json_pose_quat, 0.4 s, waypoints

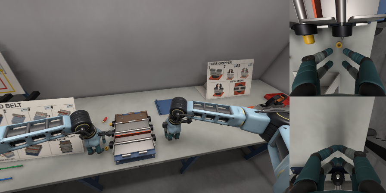R 401 -199 62, 0 0 -100, -100 0 0, 0, tips 19 -5 130, 19 6 131, -19 6 130, -19 -5 131. L 411 177 47, 3 -3 -100, -100 6 -3, 23, tips 18 20 131, 19 -20 131, -19 -20 131, -19 19 131. Base. Camera 137 -15 596, 74 -12 -66, -16 -99 0
{"right": {"position": [0.401, -0.199, 0.062], "rotation": [0.001, -0.707, 0.707, 0.001], "gripper": 0.000, "thumb": [0.019, -0.005, 0.130], "index": [0.019, 0.006, 0.131], "middle": [-0.019, 0.006, 0.130], "ring": [-0.019, -0.005, 0.131]}, "left": {"position": [0.411, 0.177, 0.047], "rotation": [0.001, -0.685, 0.728, -0.020], "gripper": 0.023, "thumb": [0.018, 0.020, 0.131], "index": [0.019, -0.020, 0.131], "middle": [-0.019, -0.020, 0.131], "ring": [-0.019, 0.019, 0.131]}, "base": [0.000, 0.000, 0.000]}

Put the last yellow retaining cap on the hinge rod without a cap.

{"right": {"position": [0.401, -0.204, 0.062], "rotation": [-0.001, -0.707, 0.707, 0.000], "thumb": [0.019, 0.002, 0.127], "index": [0.019, -0.006, 0.125], "middle": [-0.019, -0.006, 0.124], "ring": [-0.019, 0.007, 0.125]}, "left": {"position": [0.407, 0.173, 0.037], "rotation": [0.001, -0.706, 0.708, 0.004], "gripper": 0.024}}
